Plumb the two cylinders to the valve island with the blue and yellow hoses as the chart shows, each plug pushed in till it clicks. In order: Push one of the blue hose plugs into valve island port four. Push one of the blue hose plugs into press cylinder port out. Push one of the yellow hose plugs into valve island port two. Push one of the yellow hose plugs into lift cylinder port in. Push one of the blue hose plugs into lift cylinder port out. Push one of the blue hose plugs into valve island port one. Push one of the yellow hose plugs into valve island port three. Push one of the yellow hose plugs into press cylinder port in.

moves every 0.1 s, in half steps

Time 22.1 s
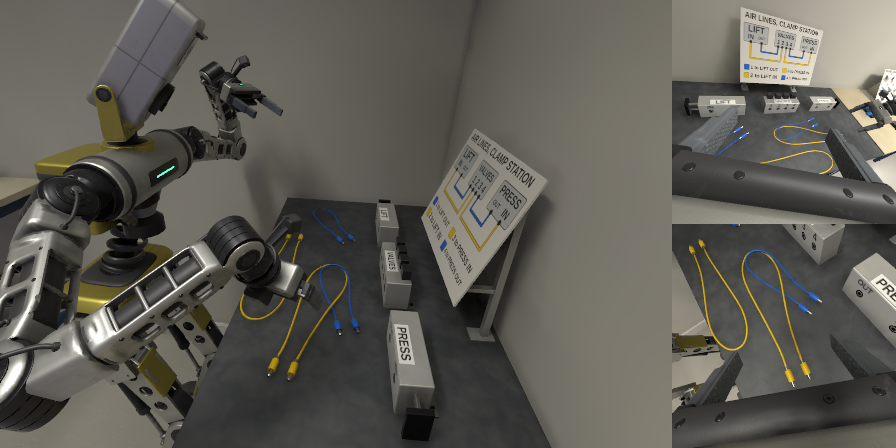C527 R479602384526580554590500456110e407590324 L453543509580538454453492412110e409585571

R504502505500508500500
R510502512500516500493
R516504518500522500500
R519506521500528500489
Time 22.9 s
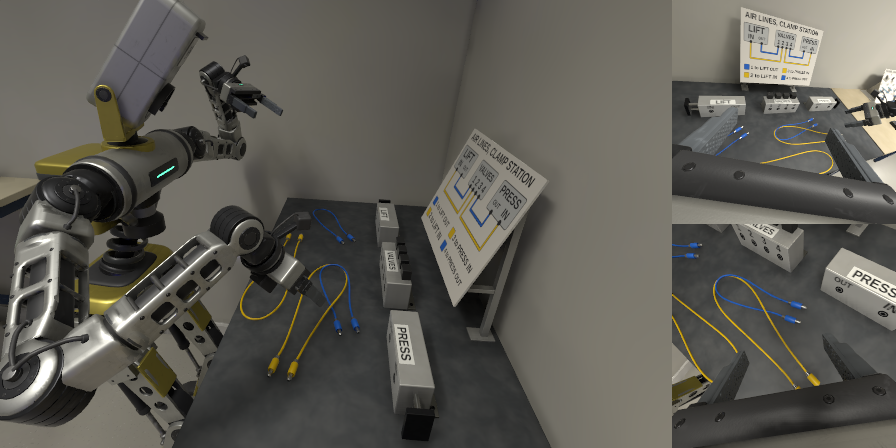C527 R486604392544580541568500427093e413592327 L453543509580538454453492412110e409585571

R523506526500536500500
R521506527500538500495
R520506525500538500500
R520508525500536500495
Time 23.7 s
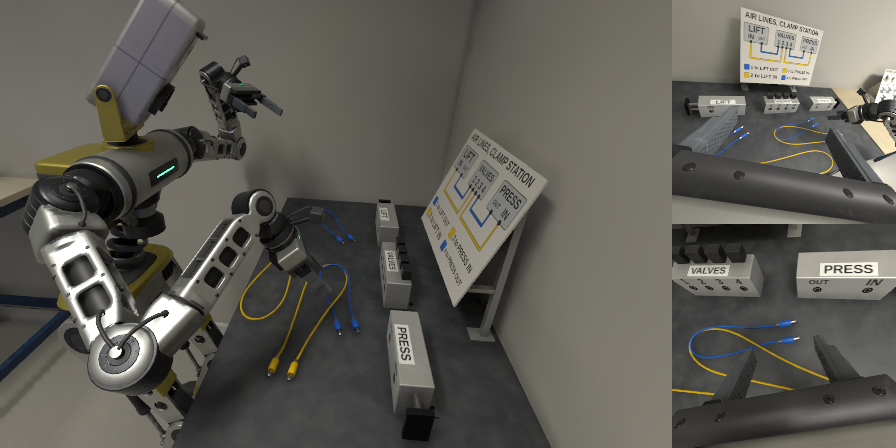C527 R495607403559580511518500402072e430598342 L453543509580538454453492412110e409585571

R519506526500536500500e542498546
R520506525500536500495e542484541
R520506523500536500500e542476539
R517506522500538500495e540474540
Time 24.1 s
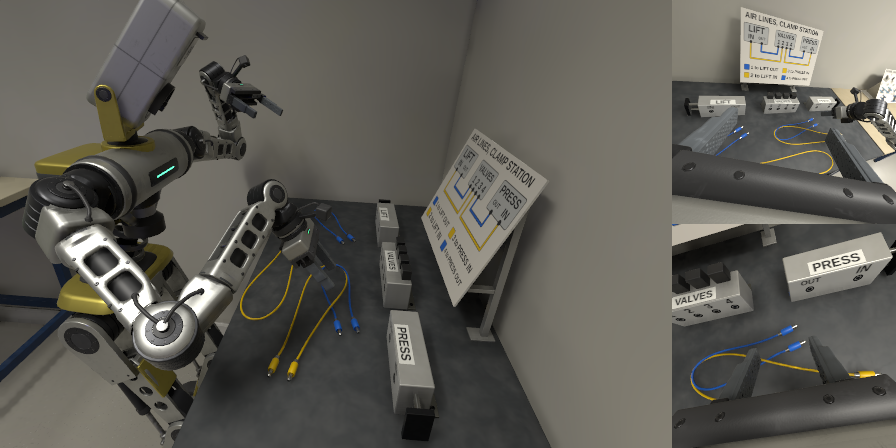C527 R499609409559580495491501400061e440595352 L453543509580538454453492412110e409585571

R515508522500536500500e537476543
R514508525500536500495e535474546
R514510525500536500500e534474548
R515510522500536500495e530474547
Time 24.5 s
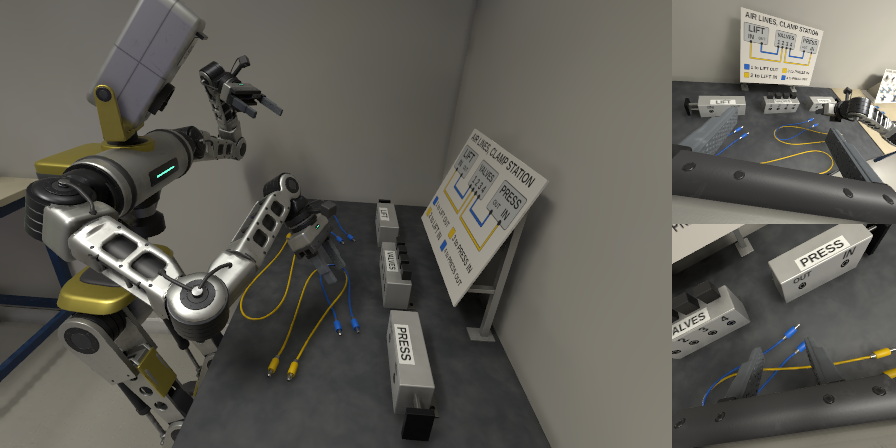C527 R503611414556580478463500407051e448589362 L453543509580538454453492412110e409585571

R515510521501536502500e528472548
R515508521500536500495e524474551
R513510521500536500500e521478552
R513510521500536500495e519474553
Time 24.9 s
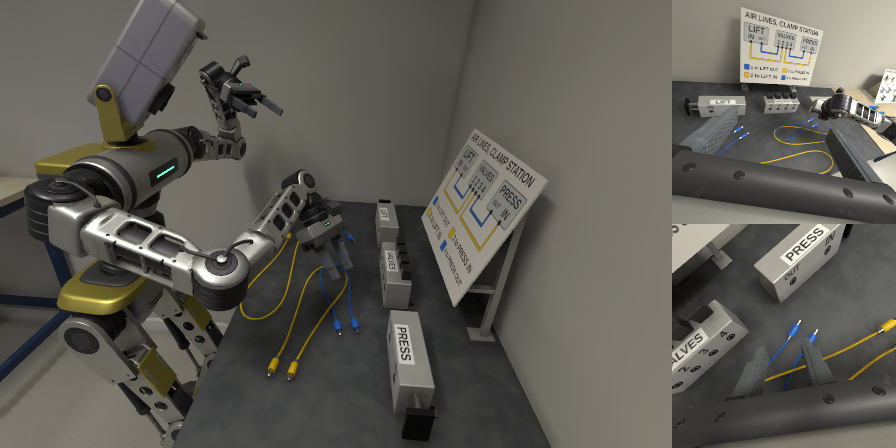C527 R506613418547580464439500421041e453584373 L453543509580538454453492412110e409585571

R514510519500536500500e514478552
R514510519500536500496e513476555
R512514519500536500500e509478554
R514514517502536499496e507478555
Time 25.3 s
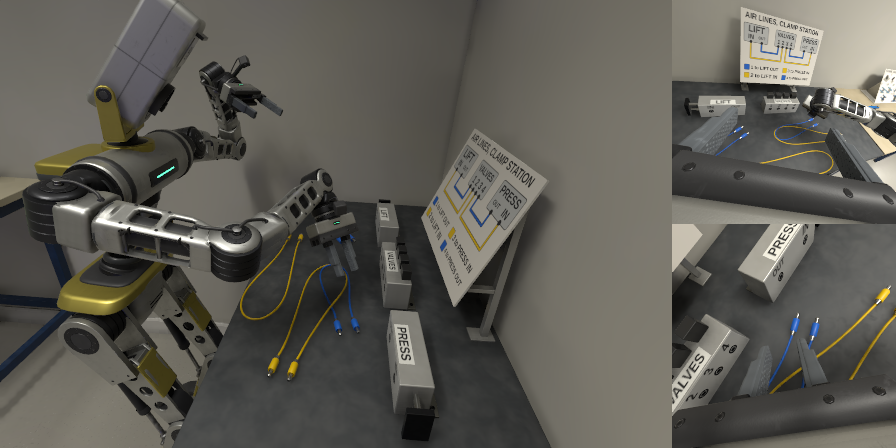C527 R509616422535580452419500441032e456579386 L453543509580538454453492412110e409585571

R512518513502534499500e504480553
R509524508500534500500e499488551
R506536494500536500500e498492540
R506546479500534500500e495502525
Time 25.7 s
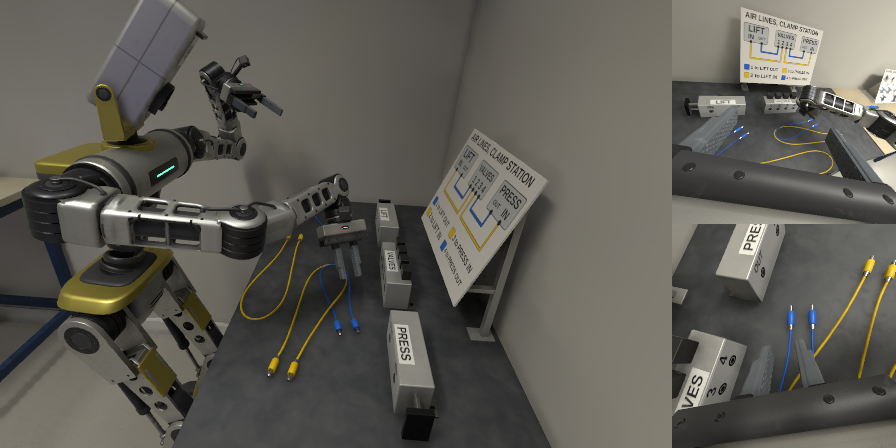C527 R511621423520580444406500466028e456575397 L453543509580538454453492412110e409585571

R505542477500526500500
R501532483500516500503
R500516492
R501504497500502500495
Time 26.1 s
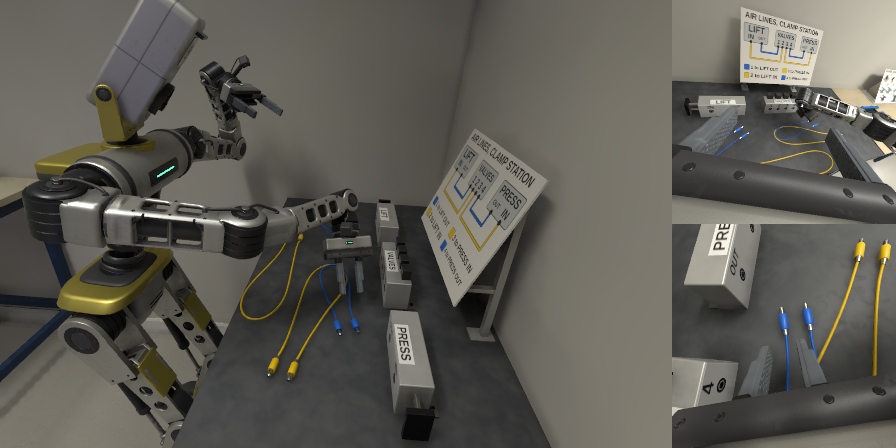C527 R512628420513580442402500479031e456578399 L453543509580538454453492412110e409585571

R500500500
hold
hold
hold
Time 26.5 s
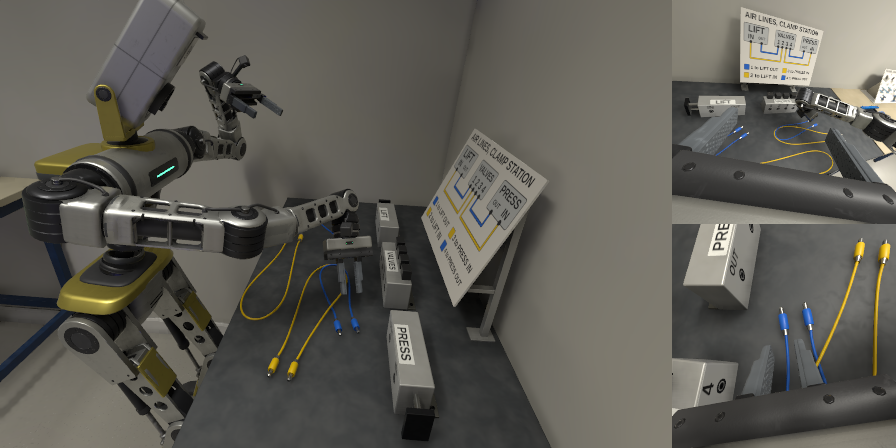C527 R512628420512580442402500479026e455578399 L453543509580538454453492412110e409585571

R501506491
R502512480
R506522465
R508530453500502500500
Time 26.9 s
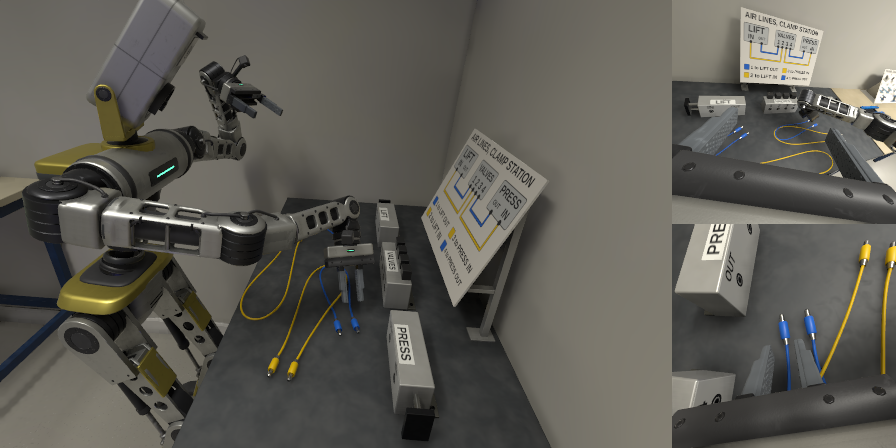C527 R513632414512580442402500480026e456579396 L453543509580538454453492412110e409585571

R508538451
R506540458
R504532474
R503522489
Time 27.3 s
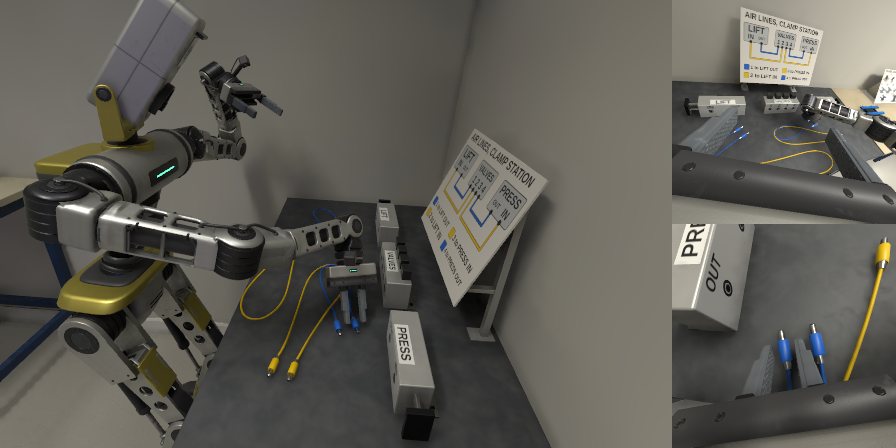C527 R514639406512580442402500480026e455583390 L453543509580538454453492412110e409585571

R501512497
hold
hold
R500500500502502499473
hold
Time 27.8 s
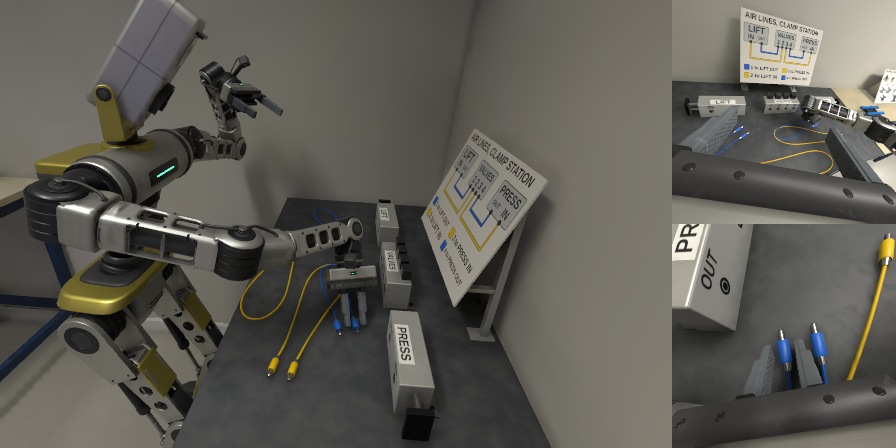C527 R514640406512581442402500481014e455584390 L453543509580538454453492412110e409585571

R500500500500500500500
hold
hold
hold
R502486499500498500500
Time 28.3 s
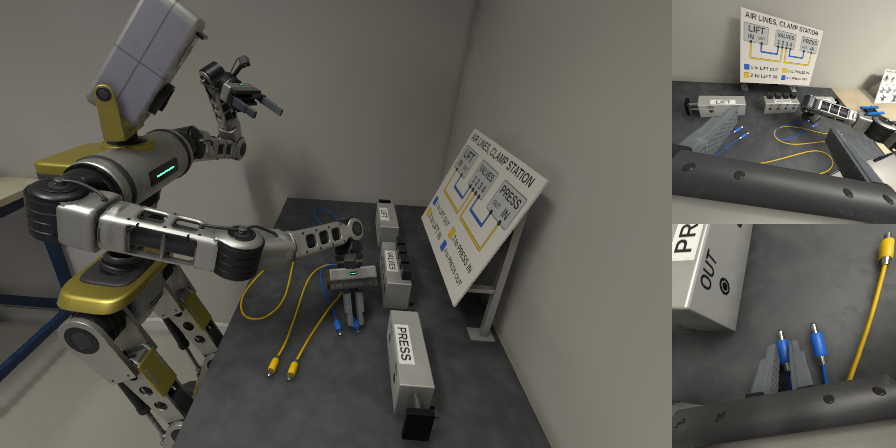C527 R514640406512581442402500481013e455584390 L453543509580538454453492412110e409585571

R502474499500492500500
R503466501500482500500
R503466503500472500500
R505472509500466500500
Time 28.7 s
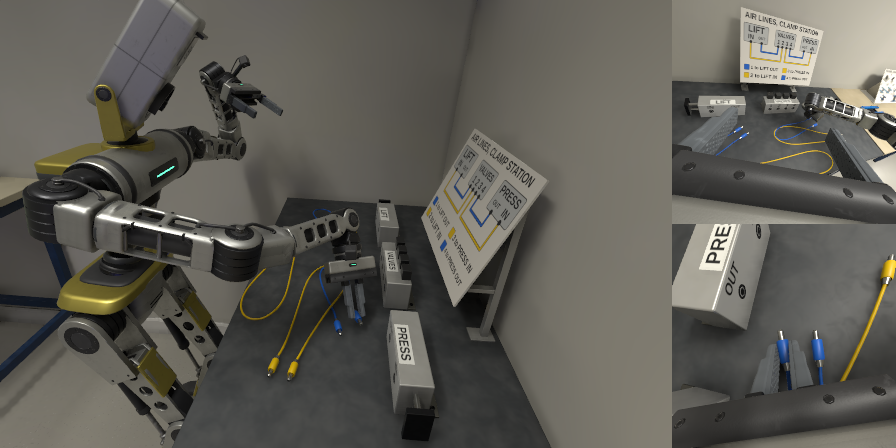C527 R514634407519581444405500468013e456580385 L453543509580538454453492412110e409585571

R505480515501464502500
R507486521501464502500
R506490527500464500500
R504494532500464500500
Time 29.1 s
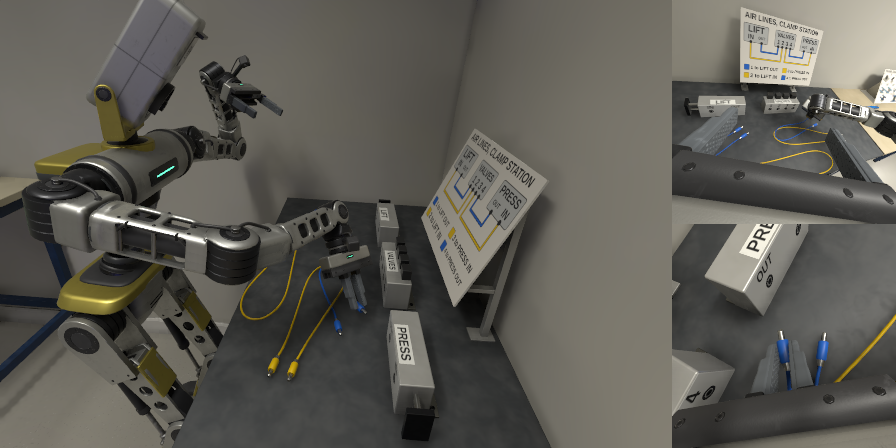C527 R516630411533581451418500443013e455578380 L453543509580538454453492412110e409585571

R503498537502464499500
R503498537502466499500
R503498537500466500500
R503498537500464500500
